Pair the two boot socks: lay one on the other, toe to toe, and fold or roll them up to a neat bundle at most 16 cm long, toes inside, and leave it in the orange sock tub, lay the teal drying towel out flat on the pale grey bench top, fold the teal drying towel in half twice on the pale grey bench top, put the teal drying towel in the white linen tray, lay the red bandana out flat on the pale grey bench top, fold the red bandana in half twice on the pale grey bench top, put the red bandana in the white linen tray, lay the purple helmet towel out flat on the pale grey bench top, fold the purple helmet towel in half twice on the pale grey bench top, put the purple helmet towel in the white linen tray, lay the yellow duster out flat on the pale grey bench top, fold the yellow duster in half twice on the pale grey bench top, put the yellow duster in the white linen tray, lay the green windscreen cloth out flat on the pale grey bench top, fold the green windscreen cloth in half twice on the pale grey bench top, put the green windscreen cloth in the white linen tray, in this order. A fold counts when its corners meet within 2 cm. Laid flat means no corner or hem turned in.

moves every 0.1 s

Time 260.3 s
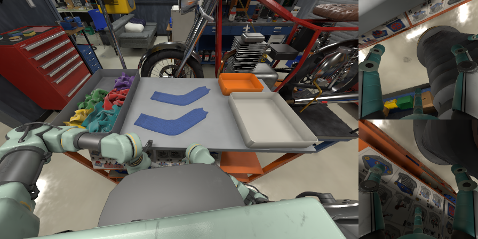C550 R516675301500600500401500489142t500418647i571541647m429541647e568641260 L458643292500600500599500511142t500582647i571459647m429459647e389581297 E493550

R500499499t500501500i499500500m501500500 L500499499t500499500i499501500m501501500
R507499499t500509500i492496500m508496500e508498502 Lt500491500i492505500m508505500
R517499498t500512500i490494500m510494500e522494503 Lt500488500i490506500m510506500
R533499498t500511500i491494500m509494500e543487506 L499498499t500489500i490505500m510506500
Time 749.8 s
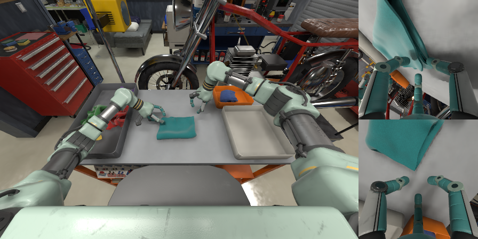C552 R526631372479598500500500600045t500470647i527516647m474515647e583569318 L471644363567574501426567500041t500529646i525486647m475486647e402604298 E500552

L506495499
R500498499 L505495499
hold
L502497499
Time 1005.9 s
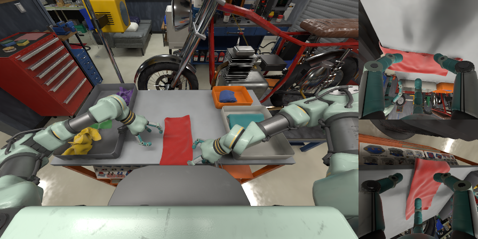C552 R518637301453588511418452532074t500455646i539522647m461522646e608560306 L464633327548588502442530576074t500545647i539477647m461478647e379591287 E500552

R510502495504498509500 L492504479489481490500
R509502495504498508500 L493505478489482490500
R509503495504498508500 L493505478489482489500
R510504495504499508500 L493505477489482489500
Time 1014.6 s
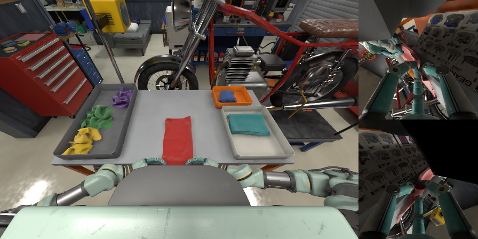C552 R509652295417547530456412516003t500490648i509505648m493505648e623602263 L478651295583547531456588484003t500510649i508494648m493494648e374612235 E500552

Rt500507499i494497499m507495498 Lt500497499i494504499m506504499
Rt500504499i493496499m503497498 Lt500498498i497503498m506505499
Rt500506497i494496497m507495496 Lt500491496i493505496m506505496
Rt500513493i486491491m515490490 Lt500484492i485509490m513509490
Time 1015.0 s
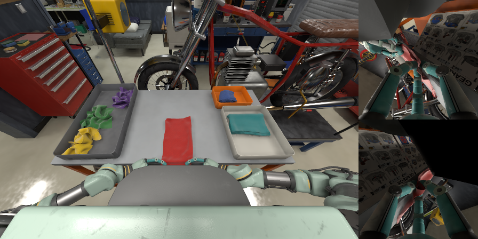C552 R509652295417547529456412516002t500491649i508505649m493505649e623602263 L478651295583547531456588484001t500510649i507495648m495495648e374612235 E500552

Rt500519489i478487484m523486484 Lt500478489i478513485m519513484
Rt500522487i475486481m525484481 Lt500478488i477514483m521515483
Rt500521488
Ri476486482
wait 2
R500495500497501501500 L500495500497498499500
R500491500493503501500 L500491500493497498500
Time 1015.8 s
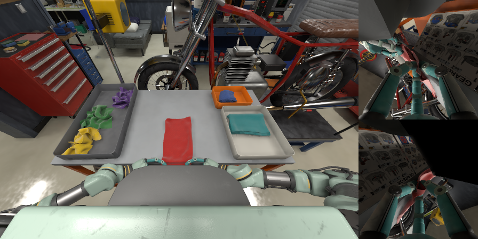C552 R509652295417547529456412517001t500492648i507505648m495506648e623602263 L478651295583547531456588483000t500509649i506495648m498494647e374612235 E500552

R501485501487505502500 L499486501487495497500
R501481502483507503500 L499483502483494496500
R501479504481507504500 L499480503481493495500
R502480505480508505500 L500480504480492495500
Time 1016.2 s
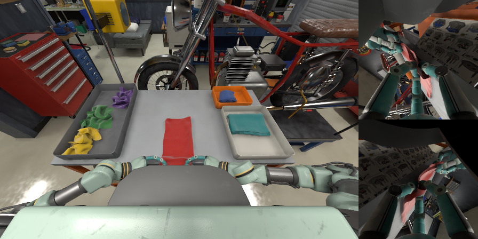C552 R509647296417549527461414534000t500492648i507504648m495506648e624599266 L478646296583549528461586466000t500509648i507495648m498494647e373611237 E500552

R502480506480508505500 L500480505480492496500
R502481507480508504500 L500480507480492496500
R501480510480507503500e501480522 L499480510480492496500
R500481514479507503500e500478525 L499480514480492496500
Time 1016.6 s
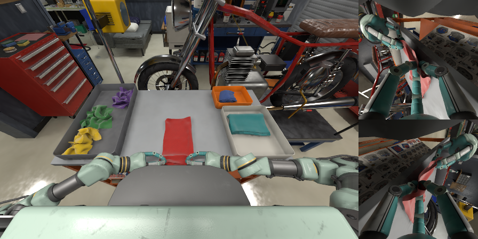C552 R510641298417550523469423555000t500492648i507504648m495506648e625593271 L478640298583551524469577444000t500509649i507495648m498494646e373610242 E500552

R500481519479508503500e499475527 L500481518480492497500
R500481522479508503500 L501481521480492497500
R500482525480508502500 L502481524480492497500
R501483526480508502500 L501482526479492497500i477514483
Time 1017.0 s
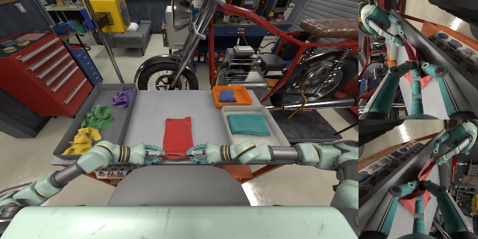C552 R510635304417553518477437574000t500492648i507504648m495506648e624585279 L478635305582553520477563426000t500509649i507495648m499494646e373609251 E500552

R500485527480508502500 L501484527479492497500
R500486528479508502500 L500487527479492497500
R500490527480508502500 L501490527480492497500
R500492526480508502500 L500493526480492498500
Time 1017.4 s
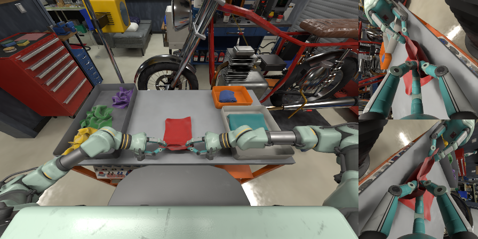C552 R510631313417554513485456589000t500492648i507504648m495506648e622575288 L478631313583555514486544411000t500509649i507495648m499494646e375607261 E500552

R500496525480509502500 L501496526481491498500
R501498525481510501500e487479521 L501498525481490499500m517516485
R501500524481511501500 L502499524481489498500
R501501523481511500500 L501500523481489499500
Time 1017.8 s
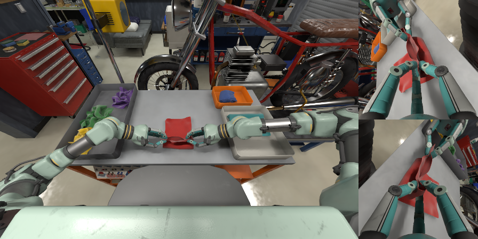C552 R510631321417555510494474596000t500492648i507504648m495506648e619567295 L478630321582556511495526404000t500509649i507495648m499494646e377606269 E500552

R501502522480511501500 L501501523481489499500
R500502522480511501500 L501502523481489499500e511501521
R500503523481511501500 L501504524481489499500e512501520
R500503523481511501500 L500505524481489499500e513501520
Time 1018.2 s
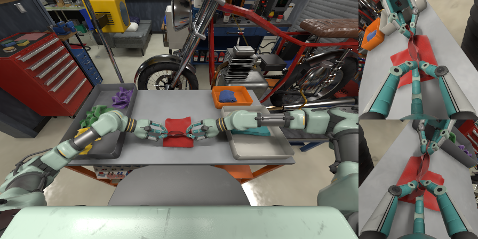C552 R511631329418556508508498600000t500492648i507504648m496507648e616569297 L479631329582557509509502400000t500509649i507495648m499494646e380605275 E500552

R500503524481511501500 L500504525481489499500
R500503524481511501500 L500504524481489499500
R500505524481511501500 L501505525481489499500
R501507525481511500500 L501507525481489499500
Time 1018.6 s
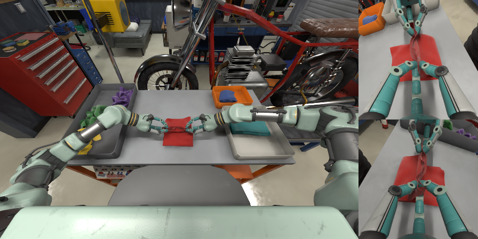C552 R511633336418557506519517597000t500492648i507504648m496507648e613571299 L479633336582558507520483403000t500509649i507496648m500494646e384604281 E500552

R501509525481512500500 L500510526481489499500
R501511526481512500500 L500512527481488499500
R500513527481512501500 L500514527482488499500
R499514526482511501500e480518510 L500515525482489499500
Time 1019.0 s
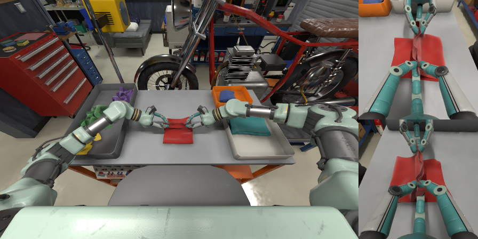C552 R511637346418558504532540586000t500492648i507503648m499508647e608574303 L479637346582558504532460414000t500509649i507496648m500494646e389604287 E500552

R500512521485509501500e483518507 L500513521485491499500
R500510515489507500500e487516504 L500510515489493499500
R501506508m518481484 L500505509494495500500
hold
